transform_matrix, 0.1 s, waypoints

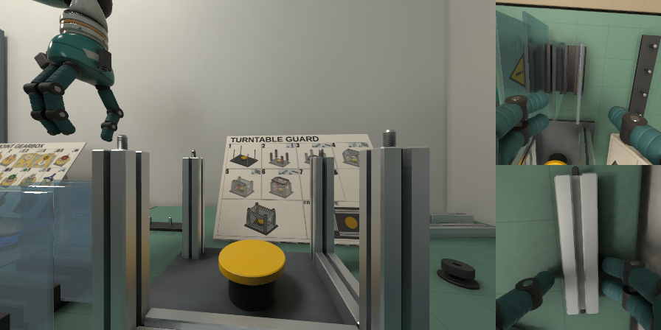R 386 -586 20, 0 0 -100, 0 -100 0, 44, tips 0 -31 145, 12 30 147, -12 30 146. L 448 314 236, 0 0 -100, 100 1 0, 56, tips 0 37 145, 12 -35 146, -12 -36 147. Base. Head 6 0. Camera 191 9 174, 100 10 0, 10 -100 0
right matrix: 1.000 0.000 -0.003 0.386 0.000 -1.000 -0.003 -0.586 -0.003 0.003 -1.000 0.020; gripper: 0.044; thumb: 0.000 -0.031 0.145; index: 0.012 0.030 0.147; middle: -0.012 0.030 0.146
left matrix: -0.007 1.000 0.004 0.448 1.000 0.007 -0.001 0.314 -0.001 0.004 -1.000 0.236; gripper: 0.056; thumb: 0.000 0.037 0.145; index: 0.012 -0.035 0.146; middle: -0.012 -0.036 0.147
base: 0.000 0.000 0.000
head: 0.097 0.002

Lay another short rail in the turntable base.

right matrix: 1.000 0.000 -0.002 0.386 0.000 -1.000 -0.003 -0.587 -0.002 0.003 -1.000 0.020; gripper: 0.035; thumb: 0.000 -0.026 0.145; index: 0.012 0.025 0.147; middle: -0.012 0.026 0.146
left matrix: -0.008 1.000 0.004 0.447 1.000 0.008 -0.002 0.314 -0.002 0.004 -1.000 0.236; middle: -0.012 -0.035 0.147
base: 0.000 0.000 -0.001
head: 0.085 0.005
